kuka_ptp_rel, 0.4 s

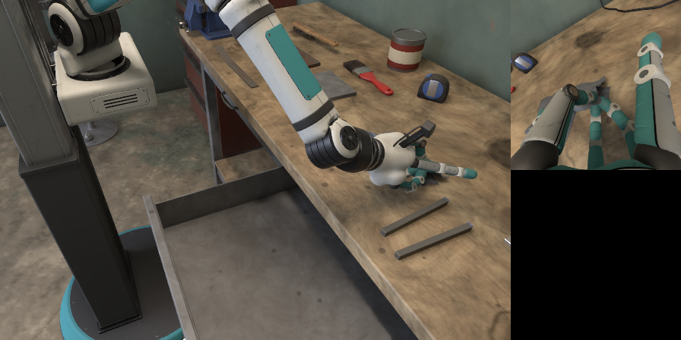R joints 58 53 86 92 47 38, 601 -509 193, 87 0 -49, -48 -19 -85, 2, tips 0 -8 142, 98 -32 142, 6 7 143, -5 7 143, -89 -29 145. Torso joints 695. Camera 67 -951 702, 29 72 -63, 92 -39 -3

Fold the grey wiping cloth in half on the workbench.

PTP_REL {A1 0.09, A2 -0.84, A3 1.85, A4 1.97, A5 -0.87, A6 -1.34}
GRIP(0.0)
